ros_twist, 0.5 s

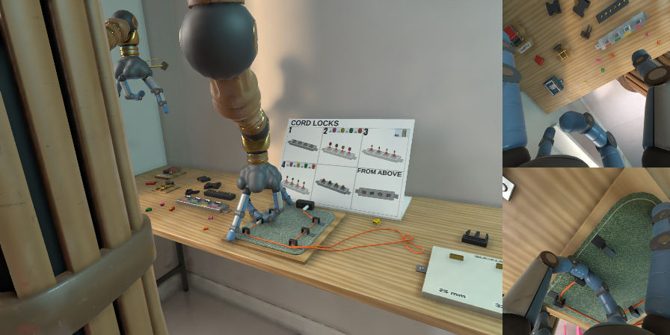R 470 -131 15, 1 -1 -100, -35 -94 0, 0, tips 0 -10 163, 135 0 167, 0 10 163, -135 0 166. L 577 342 344, 0 0 -100, 0 -100 0, 195, tips 0 110 179, 144 0 159, 0 -110 179, 26 0 114. Base. Camera -325 -431 419, 89 36 -27, 36 -93 -8

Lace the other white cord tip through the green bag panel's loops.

right_twist: {linear: {x: 0.007, y: -0.001, z: 0.005}, angular: {x: 0.00, y: 0.01, z: -0.02}}
right_gripper: {position: 0.000}
right_thumb: {thumb_x: 0.000, thumb_y: 0.000, thumb_z: 0.000}
right_index: {index_x: 0.000, index_y: 0.000, index_z: 0.000}
right_middle: {middle_x: 0.000, middle_y: 0.000, middle_z: 0.000}
right_ring: {ring_x: 0.000, ring_y: 0.000, ring_z: 0.000}
left_twist: {linear: {x: 0.000, y: 0.000, z: 0.000}, angular: {x: 0.00, y: 0.00, z: 0.00}}
left_gripper: {position: 0.195}
left_thumb: {thumb_x: 0.000, thumb_y: 0.000, thumb_z: 0.000}
left_index: {index_x: 0.000, index_y: 0.000, index_z: 0.000}
left_middle: {middle_x: 0.000, middle_y: 0.000, middle_z: 0.000}
left_ring: {ring_x: 0.000, ring_y: 0.000, ring_z: 0.000}
cmd_vel: {linear: {x: 0.000, y: 0.000}, angular: {z: 0.000}}
